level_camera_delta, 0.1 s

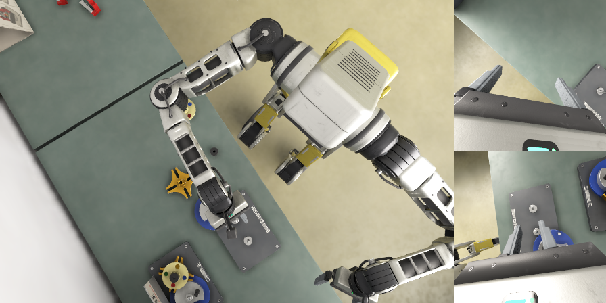R 42 986 -86, 33 84 -43, -82 3 -57, 35. L 329 992 -279, -20 90 -40, -89 0 45, 110. Base. Camera 1115, 1 99 13, 100 -1 0

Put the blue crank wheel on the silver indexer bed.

R477504520497532496510 L500500500
